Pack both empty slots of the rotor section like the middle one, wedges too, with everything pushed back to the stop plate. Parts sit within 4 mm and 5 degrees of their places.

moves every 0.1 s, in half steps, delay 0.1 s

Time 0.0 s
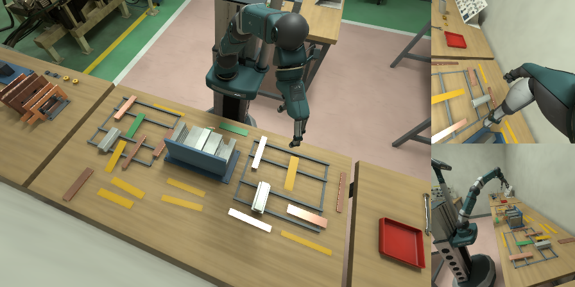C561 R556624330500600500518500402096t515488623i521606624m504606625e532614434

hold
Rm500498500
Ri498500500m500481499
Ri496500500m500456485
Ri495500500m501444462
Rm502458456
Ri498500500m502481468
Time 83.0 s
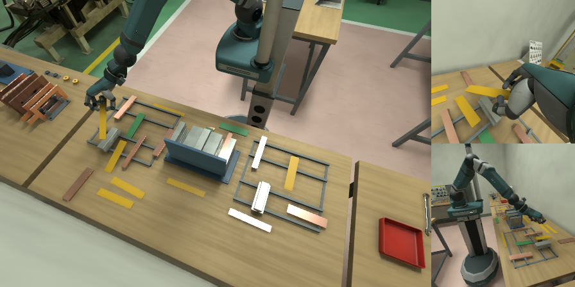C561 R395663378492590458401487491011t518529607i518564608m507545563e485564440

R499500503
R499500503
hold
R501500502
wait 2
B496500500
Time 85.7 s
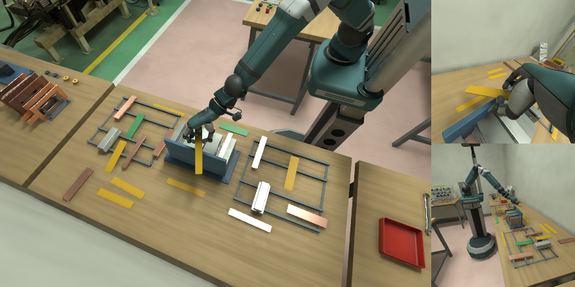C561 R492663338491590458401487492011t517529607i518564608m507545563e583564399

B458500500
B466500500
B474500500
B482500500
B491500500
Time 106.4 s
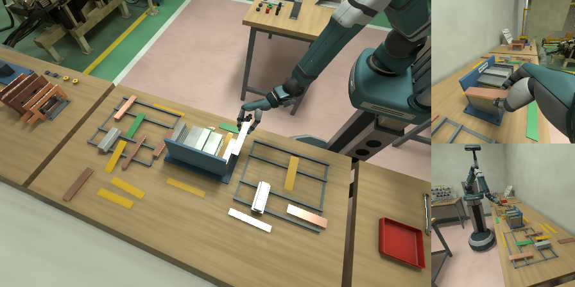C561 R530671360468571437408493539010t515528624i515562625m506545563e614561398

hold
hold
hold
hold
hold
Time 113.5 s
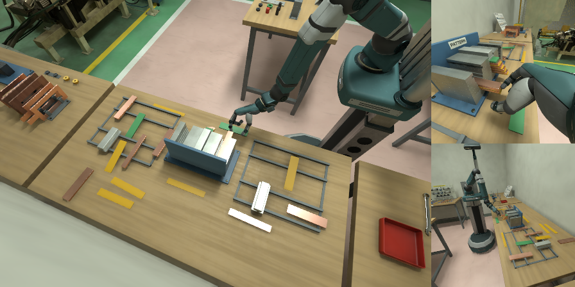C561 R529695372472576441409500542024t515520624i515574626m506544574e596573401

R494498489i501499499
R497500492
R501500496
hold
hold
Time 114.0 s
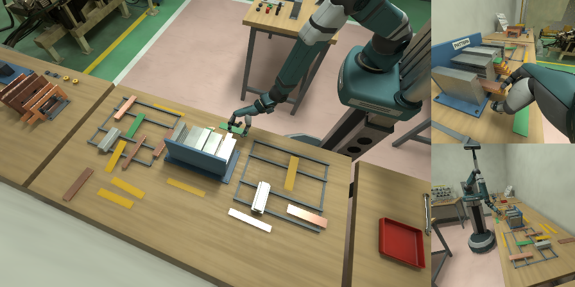C561 R528694370473576441409500541024t515520624i515574625m506544574e596573400

R508488506504498501500t500505500i500497501
R518478511508496499500
R530470494513486500500i500496500
R534468470520478502500t500503499
R537470452522472501500t500507499i501493499m500500498
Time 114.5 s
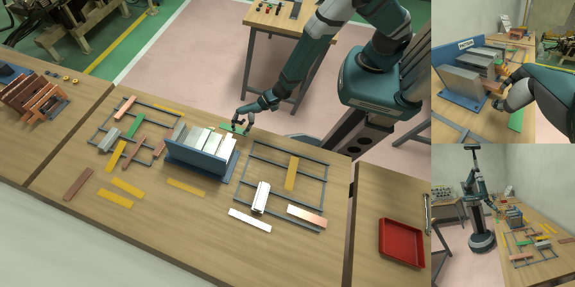C561 R532690370476580444407497535018t516524624i515571625m506544574e599569401

R538476449522470501500t500501500i500498500m500500501
R541476451522470501500t500503499i500495499m500500499
R543476452520470502500t499496501i499502501m500500501
R543476452520470502500
R544478454520470504500m500500501
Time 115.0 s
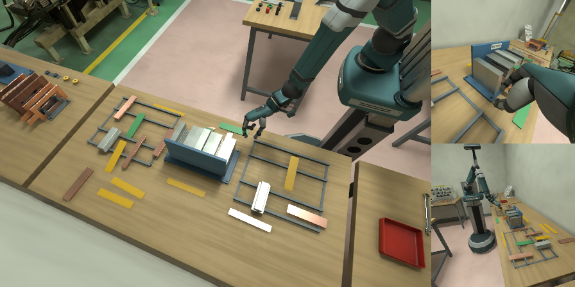C561 R543684359488589456401491509014t515527624i515567625m506544573e608560397

R544478454520470504500i500501500
R544478456520470504500
R545478458520470504500
R548478459518468504500
R548478461518470504500
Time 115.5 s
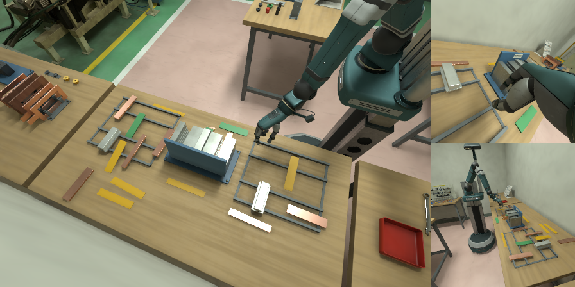C561 R554678349495595471403488480017t515524625i515569626m506544574e617554393

R545478464518470504500
R538482468516474503500
R532488475511480503500
R518492485
R508498493502496499500
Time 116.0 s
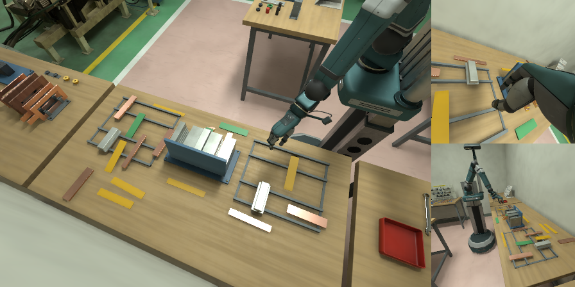C561 R563674342497598483410489457017t515524625i515569626m506544574e624549392

hold
hold
hold
B503500500
B509500499
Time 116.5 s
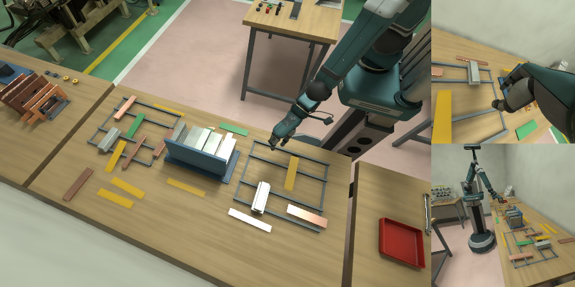C561 R564674342497598483411490457017t515524625i515569626m506544574e625549392

B517500498
B524500497
B531500497
B537500496
B543500495
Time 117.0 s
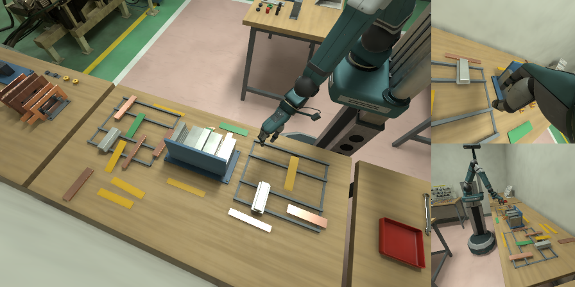C561 R553674347497598483410490457017t515524625i515569626m506544574e616549396

B549500494
B554500493
B559500493
B563500492
B568499492
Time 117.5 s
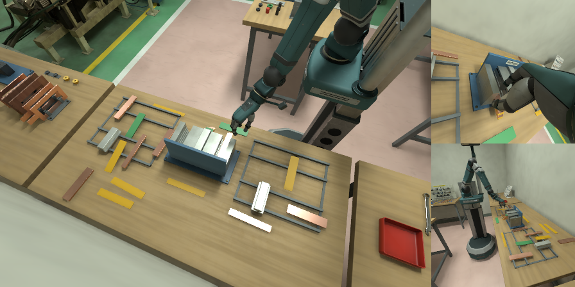C561 R527674361496598483409490459017t515524625i515569626m506544574e593549407

R499500503 B571499491
B574499491
B575499492
B577499491
B578499492
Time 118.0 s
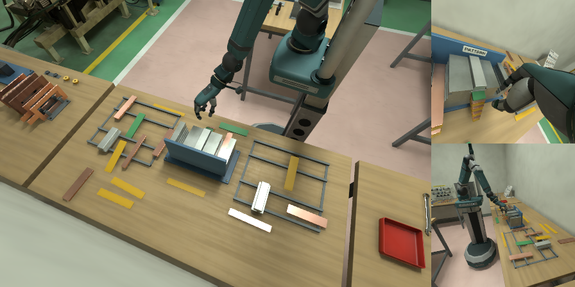C561 R491674381496598483408490463017t515524625i515569626m506544574e559549425

B577499492
B577499491
B575500492
B573500492
B570500491
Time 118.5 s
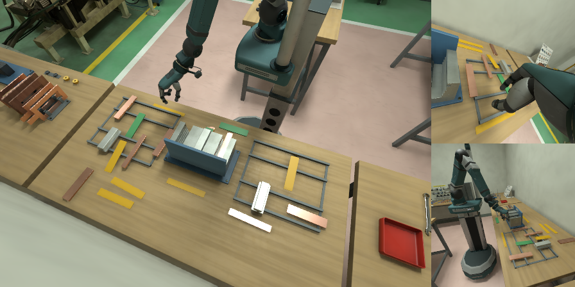C561 R454674403496598483407490465017t515524625i515569626m506544574e523549445

B567499490
B564499492
B559500493
B554500495
B549500494
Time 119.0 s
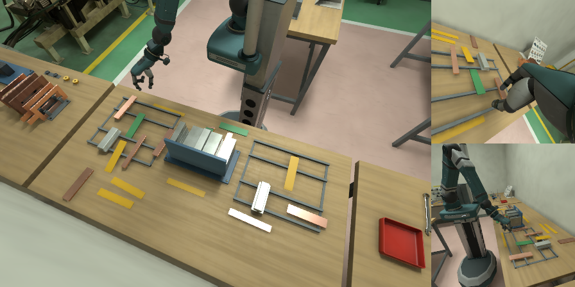C561 R423674423495598483406490468017t515524625i515569626m506544574e493549463

B542500494
B537500495
B530500496
B523500497
B516500498
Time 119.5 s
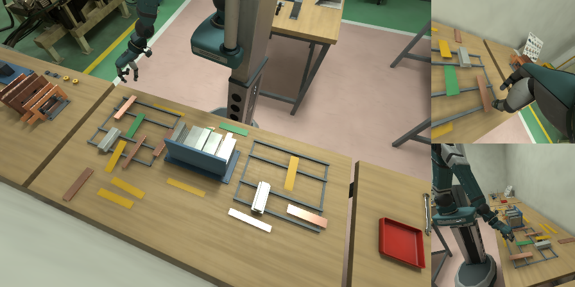C561 R405674435495598483405490470017t515524625i515569626m506544574e474549475

B509500499
hold
hold
hold
hold
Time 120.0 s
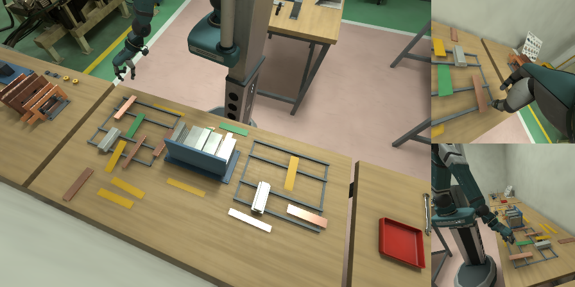C561 R403674437495598483405490470017t515524625i515569626m506544574e471549478

hold
R510516492504494501500
R522532482509486501500
R531552473511478503500
R537560467514472504500
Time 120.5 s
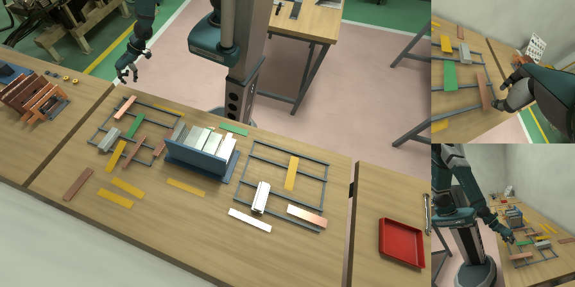C561 R405678435495599487407491463017t515524625i515569626m506544574e469551476

R544568467516470505500
R544566467516470505500
R542562469514472504500
R537554473512474504500
R527538480509482503500
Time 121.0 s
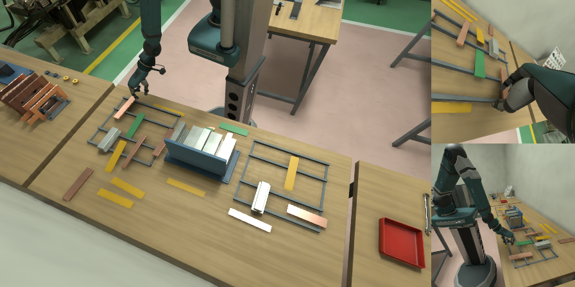C561 R416695427493600499420494440017t515524625i515569626m506544574e464560465

R517522488504488501500
R511510494
R505504496500498500500
hold
hold
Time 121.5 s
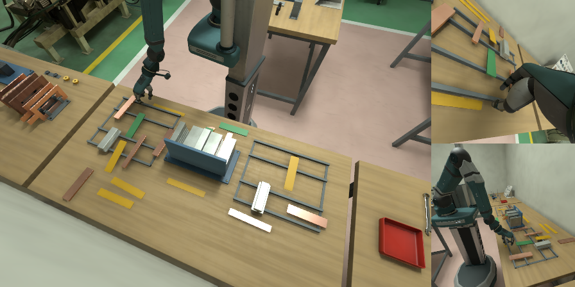C561 R419700425492600502425495434017t515524625i515569626m506544574e462564461

hold
R500524500
R500548500
R500552500
R500536500
R502518499
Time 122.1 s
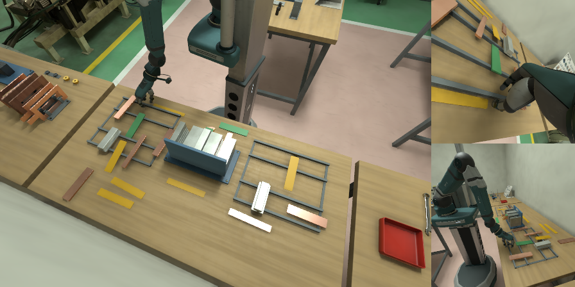C561 R419707425492600502425496434017t515524625i515569626m506544574e459570458

R506506498
R513506496500496500500
R524504490500494500500t502499500
R535504486500492500500
R541504484500492500500t505497501
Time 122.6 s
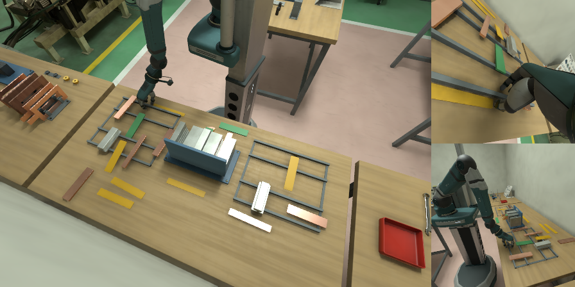C561 R421709424492600502427496432015t512526624i515569626m506544574e459571457

R542504482500490500500
R542504482500490500500t505496501
R544504481500490500500
R544504481498490501500t505496501
R544504481498490501500
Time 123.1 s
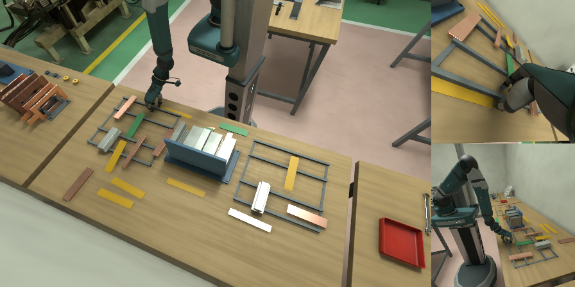C561 R431709419492600502433496426016t514526624i515569626m506544574e463570453

R544506481500490500500t505496501
R544506481500490500500
R545506483500490500500
R545506483500490500500
R544506481500490500500
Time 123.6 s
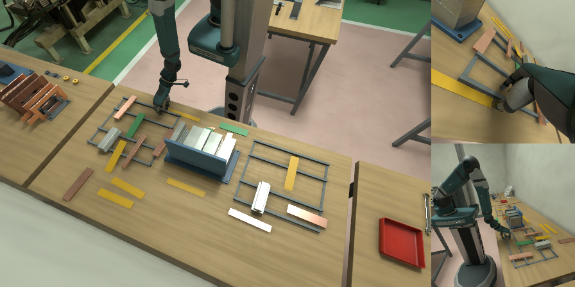C561 R441708415491600501440495420017t515525624i515569626m506544574e468570448

R539506485500490500500
R532504487500492500500
R519502494
R508498497
R500482500
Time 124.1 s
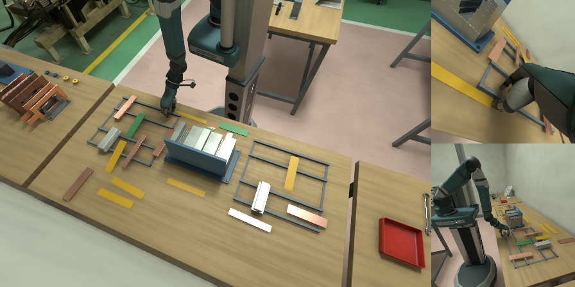C561 R449708411492600500446496416018t516524625i515569626m506544574e472569445

R498466501498502501500
R499462503t498501500
R501472502t496502500
R500484500t496502499
Rt498502499
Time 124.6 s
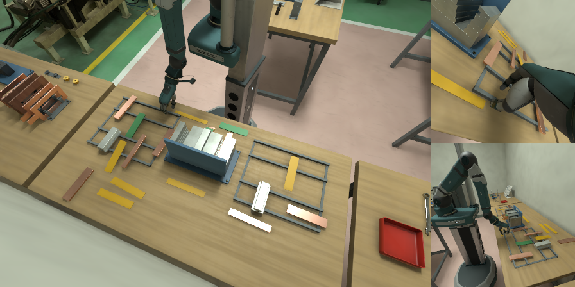C561 R449702411491600500445495416019t517522625i515569626m506544574e475564449

R500498500
hold
hold
Rt500499500i500502500
Rt499491502i499511502
Rt500482502i499522501
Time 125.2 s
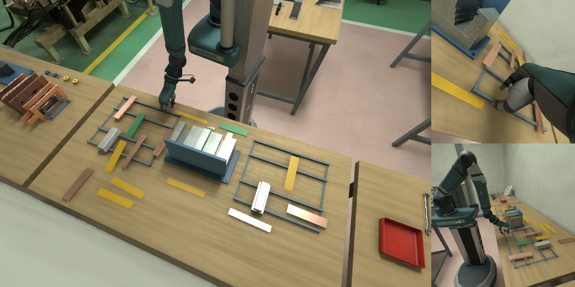C561 R449701411491600500445495416018t515524624i515570626m506544574e475563449

Rt500471500i500528499
Rt501472498i501521498
Rt500481497i501513497
Rt500491498i501508498
Rt500497499
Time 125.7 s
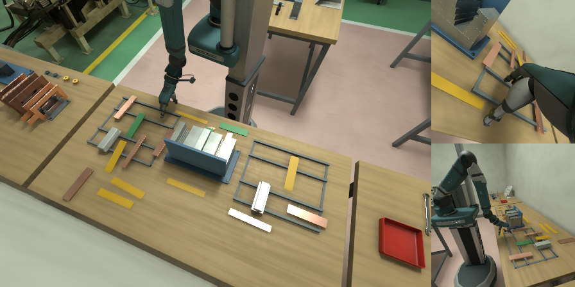C561 R449701411491600500445495416067t515490624i515600625m506544574e475563449

Ri500505498
hold
hold
R528502495501494497500t500514501i500490500
R556504490503488495500t500516500i500489500
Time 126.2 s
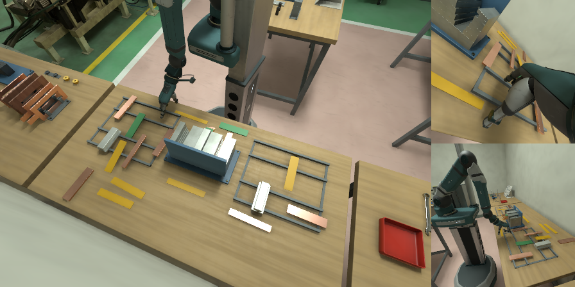C561 R449701411492600500445495416069t515488623i515601625m506544574e475563449

R580508488504484494500t500514498i500489499
R587512488504482494500t500510492i500489488
R571512491504484494500t500512485i500487482
R545510496503490497500t500510485i500490484
R525506498t501511489i501491492
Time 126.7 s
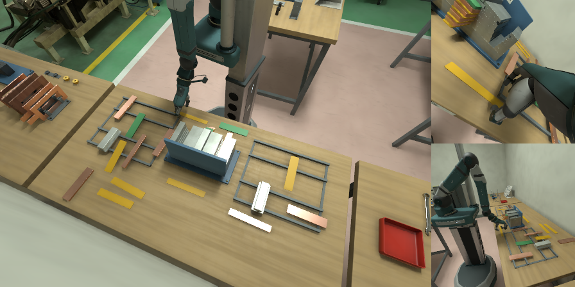C561 R467704409495600503457500410034t516513614i516579612m506544574e482563444

R512504498t500504498i500501501
Rt500504498i500496499m500500498
Rt501504499i501495499m499500500
Rt501504499i501494499m500500501
Rm500500501
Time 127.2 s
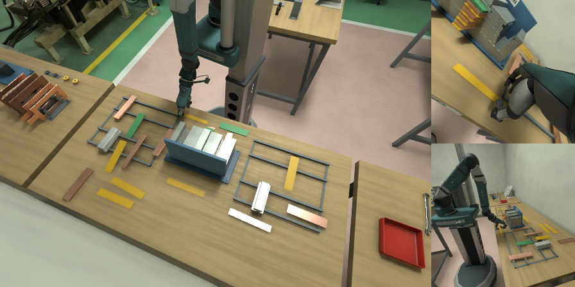C561 R469704409496600503458501409022t517521606i517572607m506544573e484564443

Rt500502500
hold
Rt499499500i500499500
Rt500501500
Ri500498499
Ri500501500
Ri500501500
Ri500501500
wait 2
R502526499498500501500
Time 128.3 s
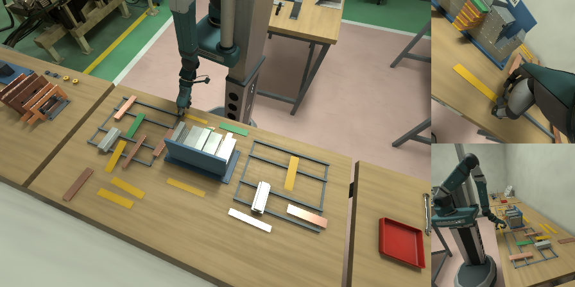C561 R469704409496600503458501409017t517525607i517570607m506544574e484564443

R502548499496500501500
R502552499
R500536500
R501520502
hold
